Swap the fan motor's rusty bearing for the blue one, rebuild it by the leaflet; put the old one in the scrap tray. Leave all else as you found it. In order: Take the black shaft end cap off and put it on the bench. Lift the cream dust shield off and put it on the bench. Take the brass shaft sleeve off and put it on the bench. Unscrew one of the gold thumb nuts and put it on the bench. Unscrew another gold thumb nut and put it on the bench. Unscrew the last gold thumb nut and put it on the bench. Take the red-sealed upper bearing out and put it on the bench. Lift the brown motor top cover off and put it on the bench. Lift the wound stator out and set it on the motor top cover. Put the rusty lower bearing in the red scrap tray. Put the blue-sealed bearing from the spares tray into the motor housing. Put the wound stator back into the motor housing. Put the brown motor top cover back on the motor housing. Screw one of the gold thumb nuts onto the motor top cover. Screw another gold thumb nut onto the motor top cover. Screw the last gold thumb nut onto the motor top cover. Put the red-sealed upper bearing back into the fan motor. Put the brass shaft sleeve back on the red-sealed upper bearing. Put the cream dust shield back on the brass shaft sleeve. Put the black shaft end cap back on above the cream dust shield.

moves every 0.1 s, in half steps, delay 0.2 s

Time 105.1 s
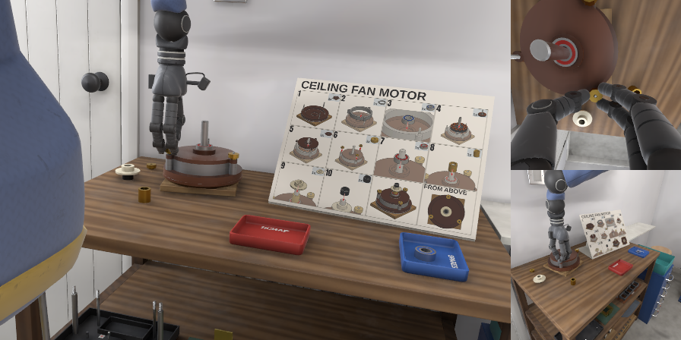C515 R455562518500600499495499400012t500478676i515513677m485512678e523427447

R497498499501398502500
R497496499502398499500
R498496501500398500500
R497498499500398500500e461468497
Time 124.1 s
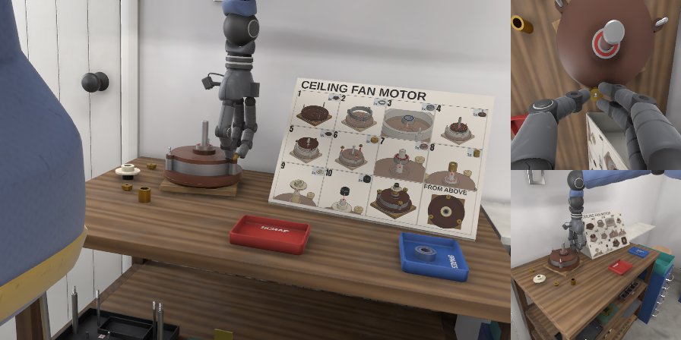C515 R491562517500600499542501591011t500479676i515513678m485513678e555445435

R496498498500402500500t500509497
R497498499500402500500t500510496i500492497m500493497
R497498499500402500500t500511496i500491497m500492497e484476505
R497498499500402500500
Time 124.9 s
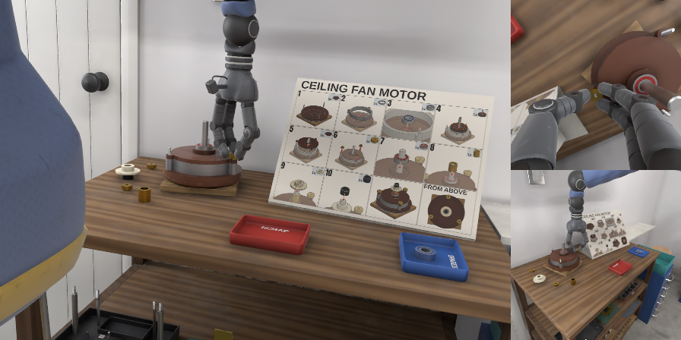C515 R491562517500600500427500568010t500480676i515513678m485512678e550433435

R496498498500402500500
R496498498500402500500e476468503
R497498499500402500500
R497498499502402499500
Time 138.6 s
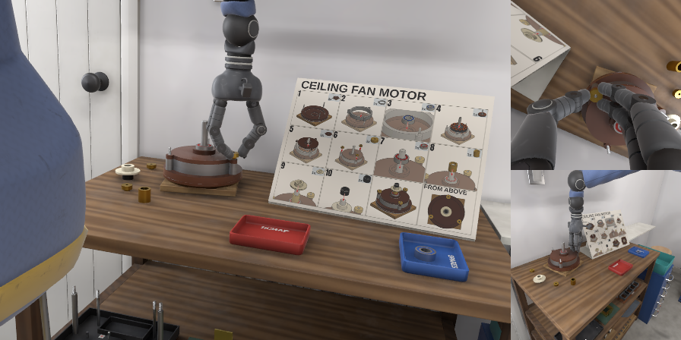C515 R491562517500600500408500461011t500479676i515513678m485513677e551435435

R497496499500404500500
R497496499500402500500
R497496499500402500500e477470504
R497496499500402500500
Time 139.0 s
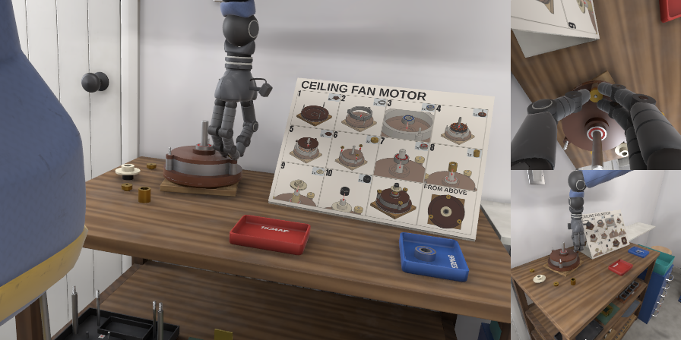C515 R491562517500600500448500414011t500479676i515513678m485513677e548431435

R497496499502402499500
R497496499500402500500e473468502
R497496499500400500500
R497496499500398500500
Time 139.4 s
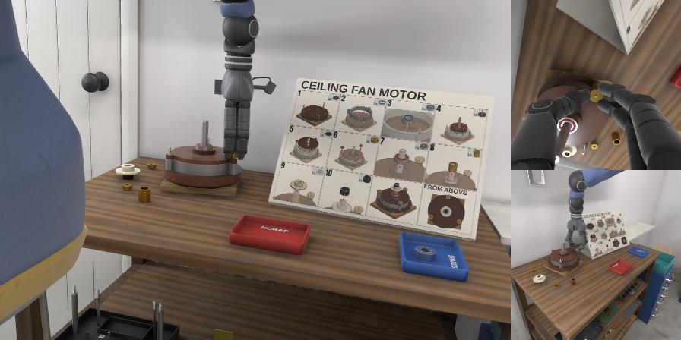C515 R491562517500600500530500405011t500479676i515513678m485513677e542421436

R497496499500398500500e469468502
R496496498500398500500
R496496498500398500500
R497498499500398500500t500507498i500494497m500494498e463470504
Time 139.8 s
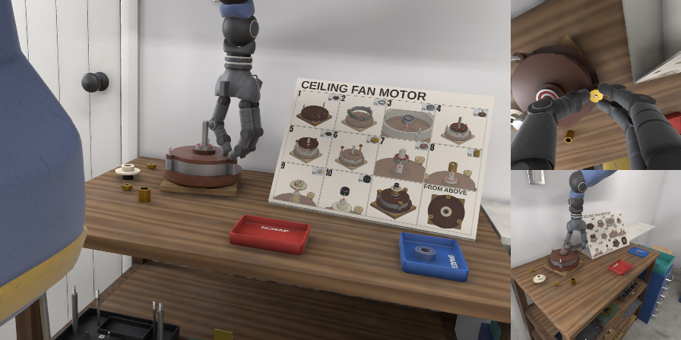C515 R491562517500600499584499445011t500479676i515513678m485513678e536415436

R497498499501402502500t500502499i500498499m500498499
R496496498500408500500t500499500i500501500m500501500
R497498499500468500500t500498500i500502500m500502500e498504504
R497498499500548500500t500497500i500503500m500503500
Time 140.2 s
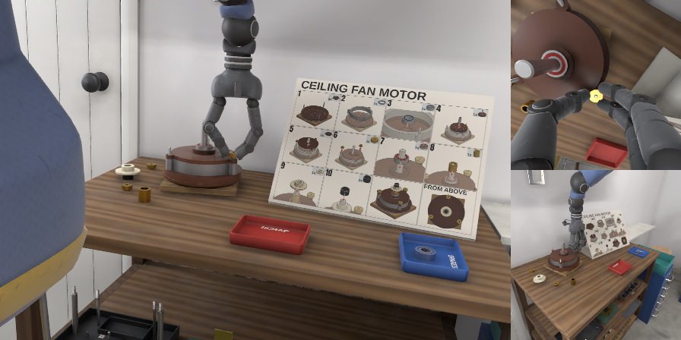C515 R491562517500600500598500519012t500479676i515513678m485513678e528407436

R499498498500592500500t500495500i500505500m500505500
R499498498500602500500t500495500i500510500m500510500
R499498498500602500500t500498501i500508500m500508500
R496498498500602500500t500501501m500505500
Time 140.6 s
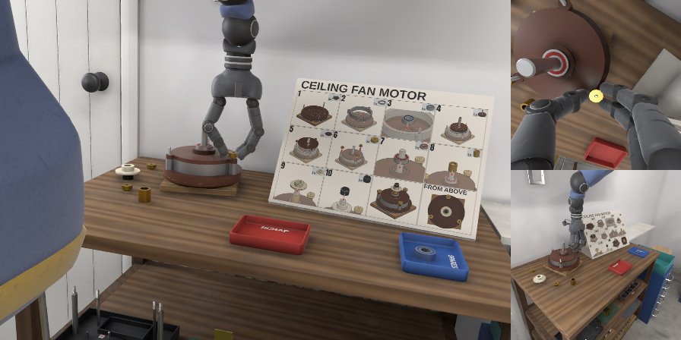C515 R491562517500600500600500502019t500475676i515517678m485517678e532410436

R496498498502602499500
R499498498500602500500t500501500
R497498499500602500500e524542505
R497496499499600498500
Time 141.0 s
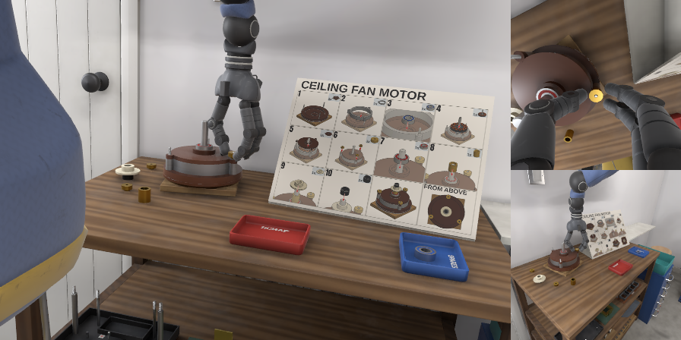C515 R491562517500600500572500431028t500474677i515524678m485525678e541419435

R496496498499598498500
R496498498500598500500e520540502
R497498499500596500500
R499498498500598500500
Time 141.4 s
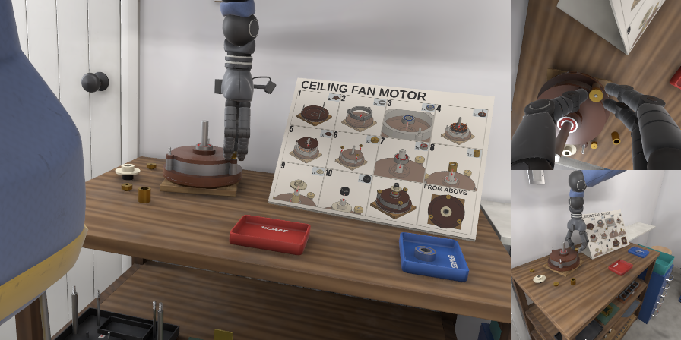C515 R491562517500600500503500400028t500474677i515525678m485525678e547427435

R499498498500598500500e514538503
R497498499500598500500
R495498499500598500500
R497498499499596498500e508536505
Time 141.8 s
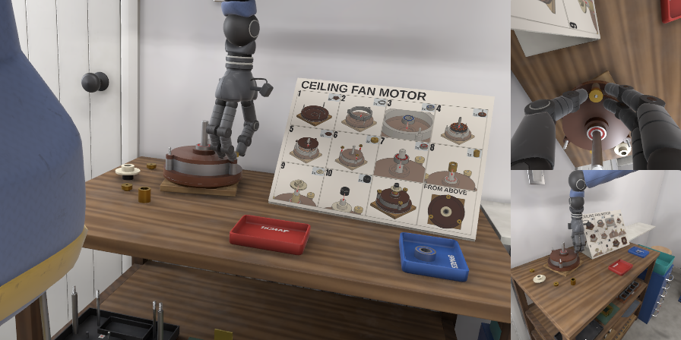C515 R491562517499600500427500432028t500474677i515525678m485525678e552436435

R499498498499598498500
R497496499500598500500e507530503
R496498498500596500500
R496496498500598500500
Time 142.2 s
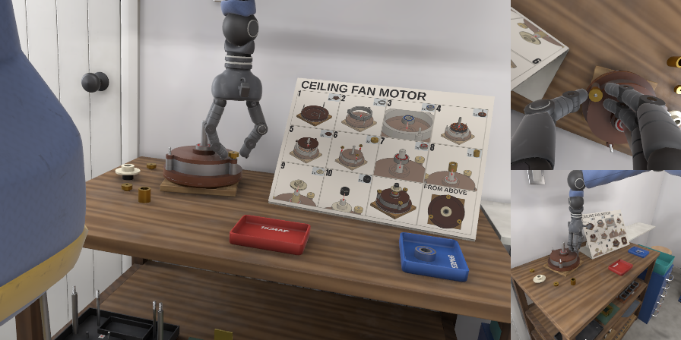C515 R491562517500600500400500500028t500474677i515525678m485525678e554443435

R496498498500598500500e505534504
R499498498500596500500
R497498499500594500500t500502500i500498500m500499500e504528502
R499500498500594500500t500505500i500495500m500495500
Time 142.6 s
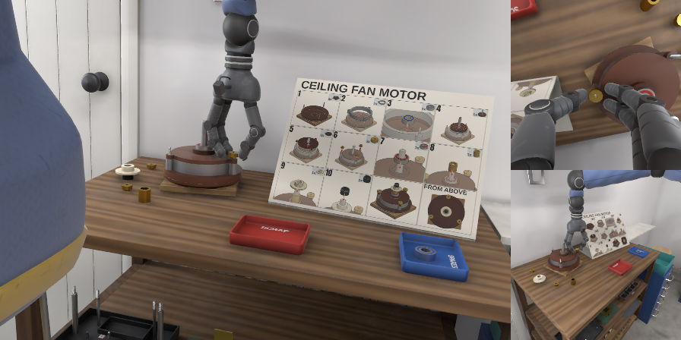C515 R491562517500600500420500561028t500474677i515525678m485525678e556448435

R497496499500592500500i500495500
R499496498500592500500t500505500i500495500m500495500e503522501
R497498499500594500500t500499500i500495500m500495500
R497496499500590500500t500499500i500495500m500495500
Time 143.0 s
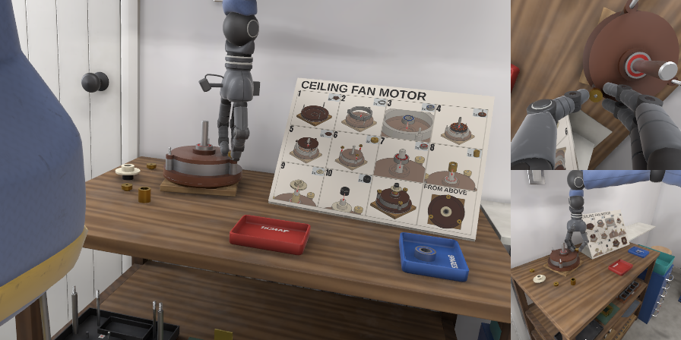C515 R491562517500600500481500598021t500477677i515521678m485521678e557454435

R497498499499556498500i500495500m500495500
R497498499499522498500i500494500m500495500
Ri500494500m500495500
R496496498t500503499i500498499m500499499
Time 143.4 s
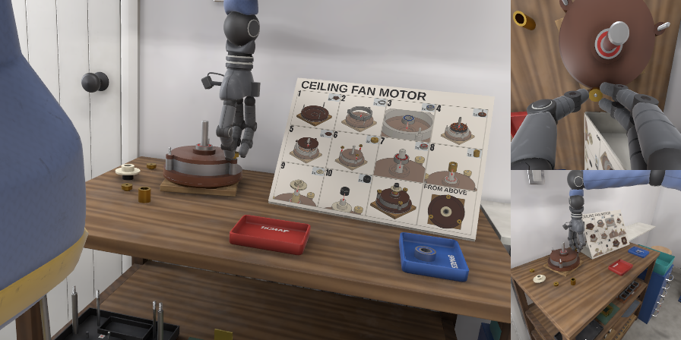C515 R491562517500600499541500591016t500476677i515515678m485515678e558458435

R496498498502494499500t500508497i500496497m500497498
R496498498500462500500t500512496i500493496m500494497e498492501
R496496498500426500500t500513495i500491496m500492497
R497496499500410500500t500511496
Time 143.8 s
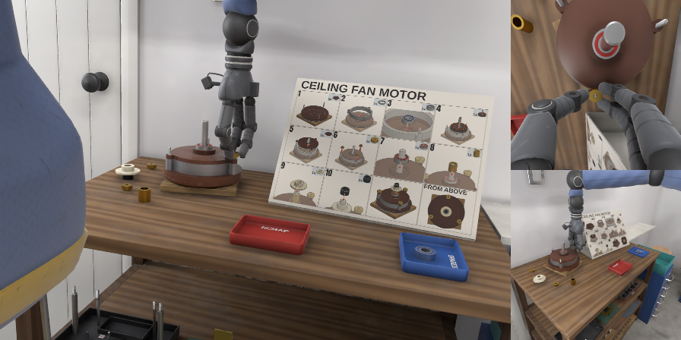C515 R491562517501600500540500592014t500477677i515514678m485514678e558458435

R497496499500406500500e496480500
R497496499500406500500
R497496499500406500500
R497496499500406500500e490480503
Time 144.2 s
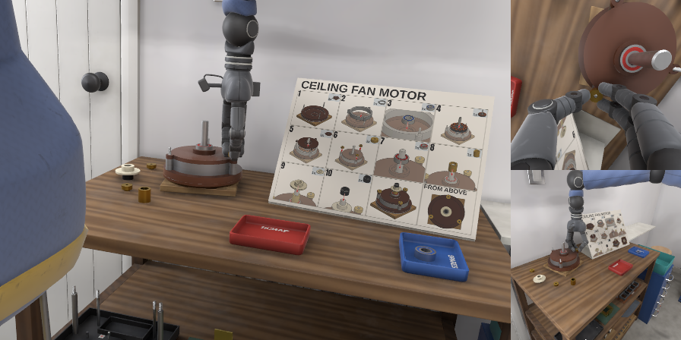C515 R491562517500600500479500598012t500479676i515513678m485513677e557453435

R497496499500404500500
R497496499500404500500e491474501
R497496499500402500500
R497496499500402500500
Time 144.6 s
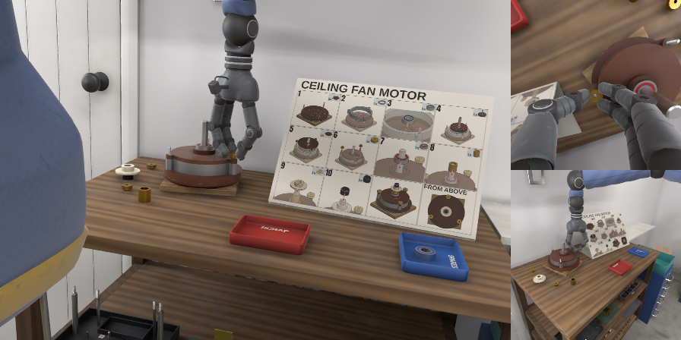C515 R491562517500600500414500551012t500479676i515513678m485513677e555446435

R497496499500404500500e488474503
R496496498500402500500
R497496499500402500500
R497496499500402500500e485472502
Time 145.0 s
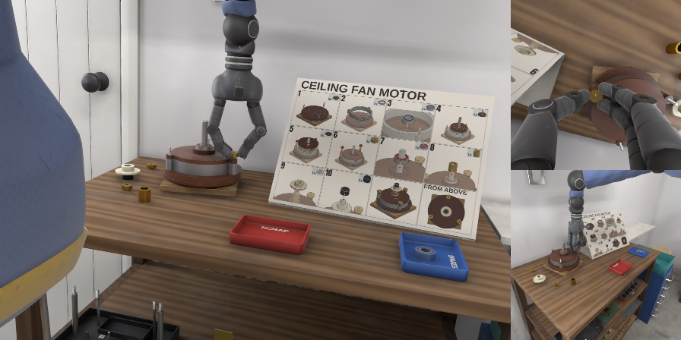C515 R491562517500600500402500479012t500479676i515513678m485513677e553440435

R496496498502402499500
R496496498502402499500
R497496499500404500500e481472504
R499496498500402500500
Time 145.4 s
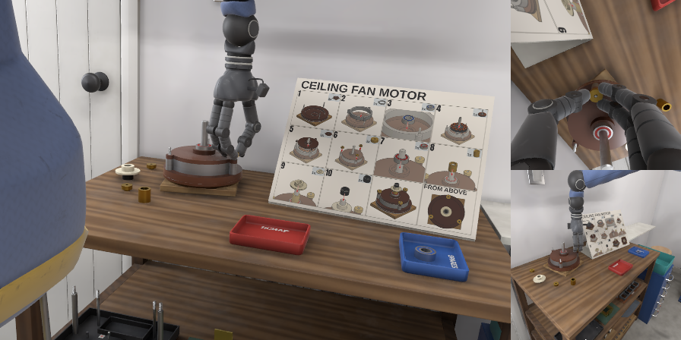C515 R491562517500600500443500418012t500479676i515513678m485513677e550433435

R497496499500402500500
R496496498500402500500e476470503
R497496499500402500500
R496496498500402500500
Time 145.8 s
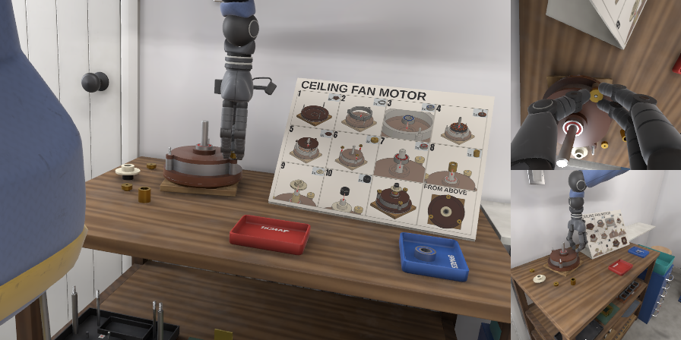C515 R491562517500600500506500400012t500479676i515513678m485513677e546427435

R497496499502402499500e473470505
R499496498500400500500
R499496498500398500500
R497498499500396500500e465468504
